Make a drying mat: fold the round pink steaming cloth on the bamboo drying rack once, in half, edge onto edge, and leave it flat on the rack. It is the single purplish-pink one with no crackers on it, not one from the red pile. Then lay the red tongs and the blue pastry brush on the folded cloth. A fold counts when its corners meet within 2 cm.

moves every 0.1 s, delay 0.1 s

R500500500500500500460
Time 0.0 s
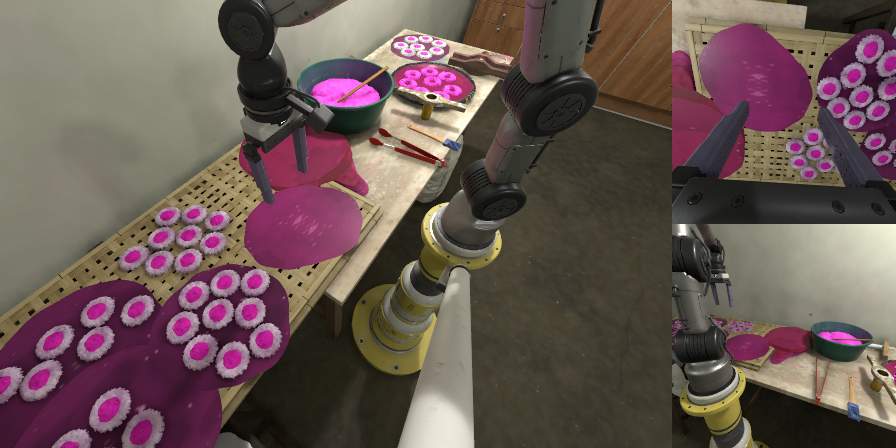C555 R478587332500600500442500418080e548502332

R496506501500502500460
R489516503500506500460
R482526505500510500460
R477532507500513500470
R474536508500515500500
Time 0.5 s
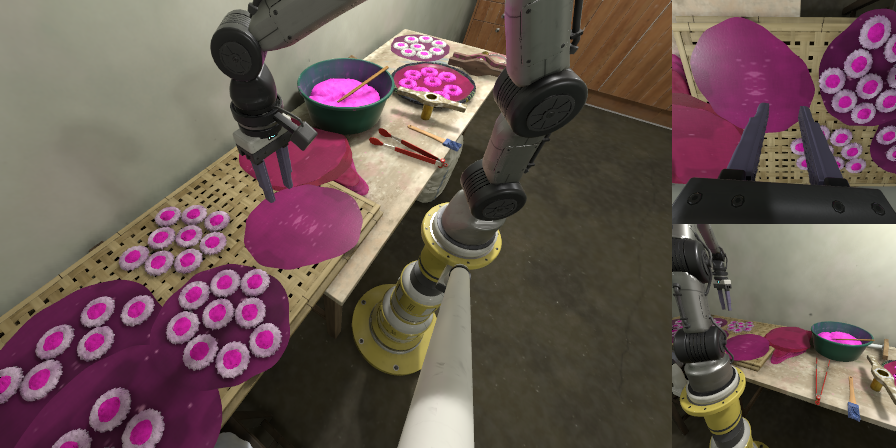C555 R472595333500600500434500425027e541504332

R473539509500516501500
R472541509500516501500
R472541508500516500500
R472541508500516500500
R473541508500516501500
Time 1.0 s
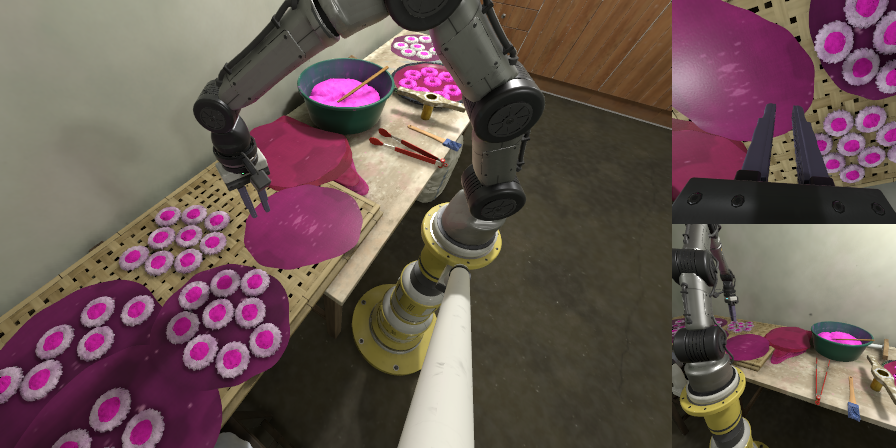C555 R457617338501600500414501449018e521516334

R476541507500515501500
R480539506500514501500
R484534505500510501500
R487530504
R491525503
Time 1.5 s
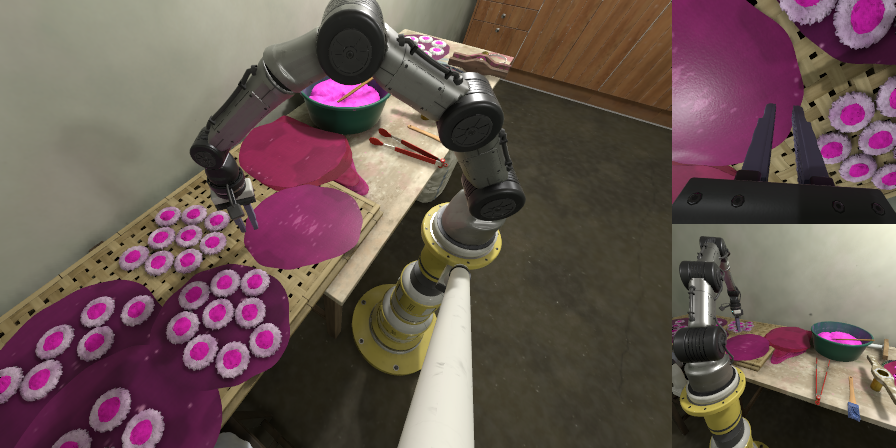C555 R446638341500600500404500470018e505531337

R494520502
R496513501
hold
hold
hold
hold
